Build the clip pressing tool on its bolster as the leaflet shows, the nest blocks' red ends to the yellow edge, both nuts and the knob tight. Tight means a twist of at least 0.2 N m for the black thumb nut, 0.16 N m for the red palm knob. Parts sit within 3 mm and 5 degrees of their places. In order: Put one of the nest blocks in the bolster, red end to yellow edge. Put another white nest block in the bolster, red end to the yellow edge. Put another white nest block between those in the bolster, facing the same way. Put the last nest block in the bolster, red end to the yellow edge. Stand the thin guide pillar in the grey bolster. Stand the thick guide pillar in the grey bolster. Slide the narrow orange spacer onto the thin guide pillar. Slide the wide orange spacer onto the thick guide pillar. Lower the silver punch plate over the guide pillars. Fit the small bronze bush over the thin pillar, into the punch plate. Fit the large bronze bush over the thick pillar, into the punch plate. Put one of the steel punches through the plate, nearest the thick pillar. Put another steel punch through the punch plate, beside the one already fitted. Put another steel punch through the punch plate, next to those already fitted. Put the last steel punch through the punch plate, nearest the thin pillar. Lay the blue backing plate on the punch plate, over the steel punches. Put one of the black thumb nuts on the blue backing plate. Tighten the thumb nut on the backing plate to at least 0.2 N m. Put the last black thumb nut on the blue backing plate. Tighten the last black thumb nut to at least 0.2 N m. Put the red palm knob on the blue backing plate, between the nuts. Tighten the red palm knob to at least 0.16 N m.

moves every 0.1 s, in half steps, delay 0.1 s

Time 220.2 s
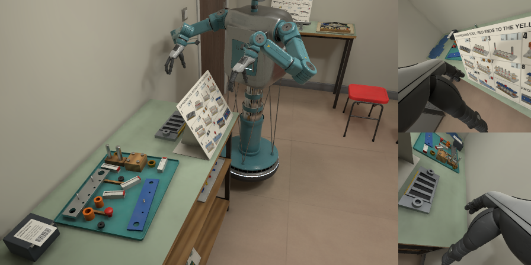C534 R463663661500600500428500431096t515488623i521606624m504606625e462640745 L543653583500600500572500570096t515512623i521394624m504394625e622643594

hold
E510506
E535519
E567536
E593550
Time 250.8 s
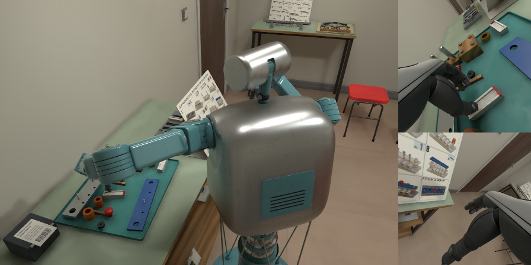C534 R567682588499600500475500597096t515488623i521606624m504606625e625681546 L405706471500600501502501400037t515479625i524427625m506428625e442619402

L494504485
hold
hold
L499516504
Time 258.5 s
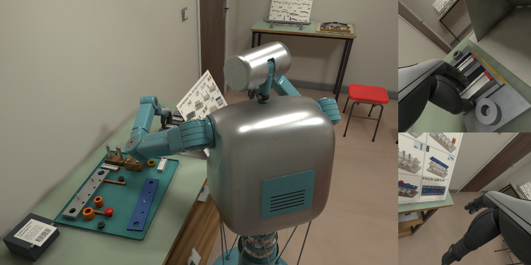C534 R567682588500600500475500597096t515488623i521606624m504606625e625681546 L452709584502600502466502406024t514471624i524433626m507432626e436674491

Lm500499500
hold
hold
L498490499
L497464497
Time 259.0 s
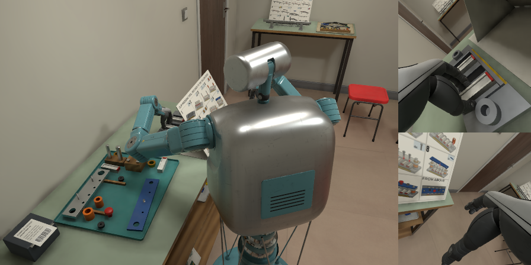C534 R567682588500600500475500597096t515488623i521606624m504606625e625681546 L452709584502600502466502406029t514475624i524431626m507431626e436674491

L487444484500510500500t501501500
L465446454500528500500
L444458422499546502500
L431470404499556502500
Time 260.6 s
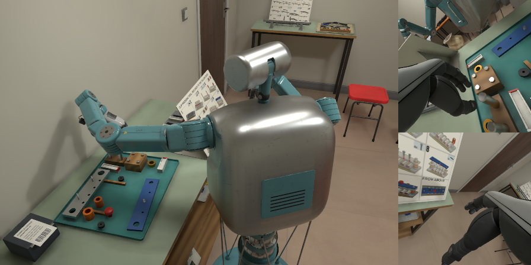C534 R567682588500600500475500597096t515488623i521606624m504606625e625681546 L405687523501600501400501503030t515476624i524431626m507431626e419647470

L459512446499530502500e495456496
L457518445499530502500e497464500
L467532458499524502500e498480506
L483552479497512500500
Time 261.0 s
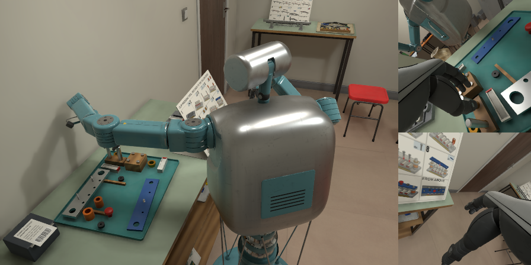C534 R567682588499600500475500597096t515488623i521606624m504606625e625681546 L397688512500600501403500525030t515476624i524431626m507431626e418637469

L495560493497504500500
L500556497
L500536497
L501516498
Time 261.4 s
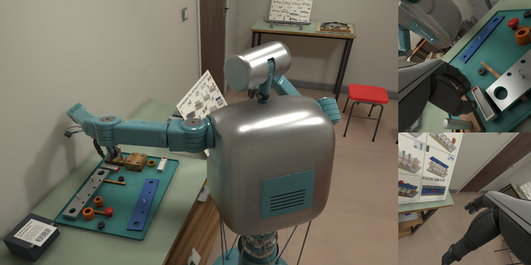C534 R567682588500600500475500597096t515488623i521606624m504606625e625681546 L394700509500600500405500531030t515476624i524431626m507431626e418640470

hold
hold
L498500499m500499500
L497502500t500506500i500494500m500494500
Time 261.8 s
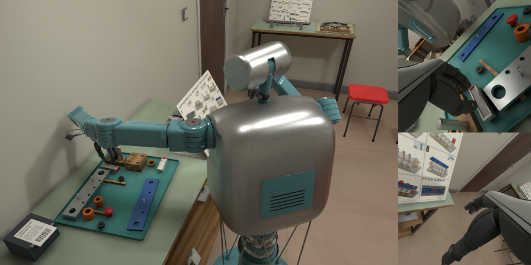C534 R567682588499600500475500597096t515488623i521606624m504606625e625681546 L394702508500600500405500531030t515476624i524431626m507431626e418641471

Lt500512500i500488500m500488500
L502502501t500516500i500484500m500484500
L500504500t500518500i500483500m500483500
L500508500t500518500i500483500m500483500
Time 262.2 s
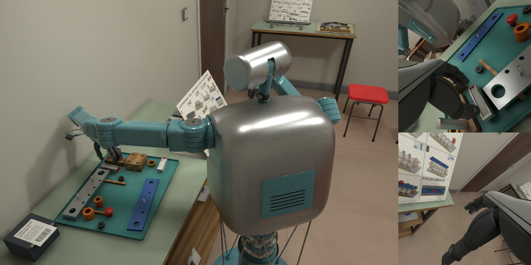C534 R567682588500600500475500597096t515488623i521606624m504606625e625681546 L394702509500600500405500531057t515489624i524416626m507417626e418641471

L497524500t500517499i500485499m500483499
L497540500
L498546499i500495499
L500538497t500502500
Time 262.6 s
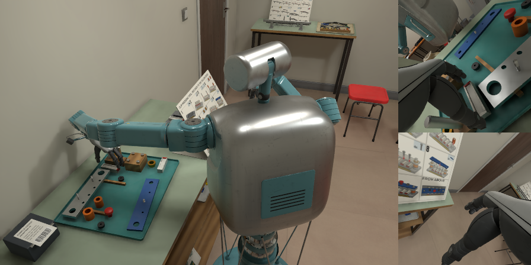C534 R567682588500600500475500597096t515488623i521606624m504606625e625681546 L394708509500600500405500530094t515508624i524399625m507398625e419643473

L500522500
Li500499500
L500500500
hold
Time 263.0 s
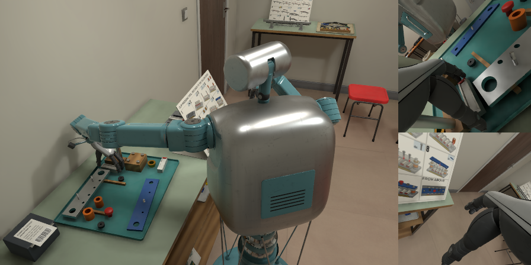C534 R567682588500600500475500597096t515488623i521606624m504606625e625681546 L394713508500600500405500531096t515509624i524397625m507397625e420645474

Lt500496500i500505500m500504500
Lt500493500i500506500m500506500
Lt500494500i500506500m500506500
Lt500494500i500506500m500506500
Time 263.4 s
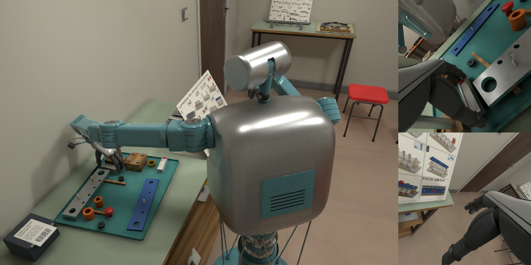C534 R567682588500600500475500597096t515488623i521606624m504606625e625681546 L394712508500600500405500531087t515504624i524403625m507402625e419645474

Lt500494500i500506500m500506500
Lt500498500i500501500m500506500
Lt500494501i500502501m500502501
Lt500487501i500505501m500504500
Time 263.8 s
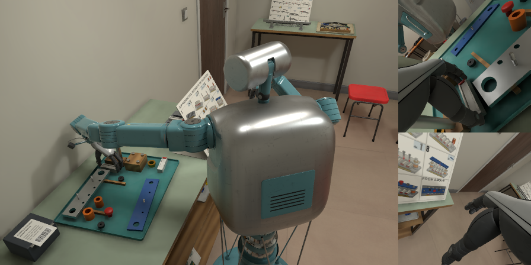C534 R567682588500600500475500597096t515488623i521606624m504606625e625681546 L394713508500600500405500531081t515502624i524406625m507406625e419645474

Lt500481501i499509501m499507500
Lt501481501i499510501m499508500
Lm500509500
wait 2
L500496500
L502488501
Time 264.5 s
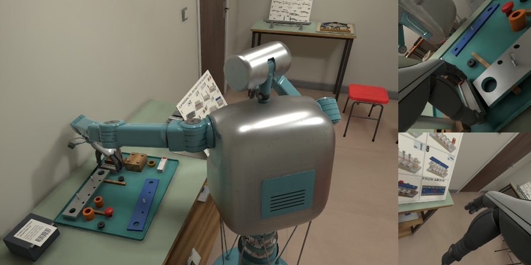C534 R567682588499600500475500597096t515488623i521606624m504606625e625681546 L394712508500600500405500531079t515500624i524406626m507406625e419645474

L502474501
L502464501
L500462500
L500466500
